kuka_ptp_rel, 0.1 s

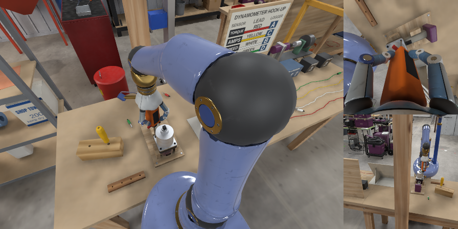R joints -13 0 -7 117 -1 63 61, 399 37 242, 0 -1 -100, 59 -81 1, 40, tips 0 -23 145, 22 15 145, -29 19 145. Torso joints 592. Base. Camera 10 121 732, 59 -25 -77, -39 -92 0

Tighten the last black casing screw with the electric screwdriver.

GRIP(25.5)
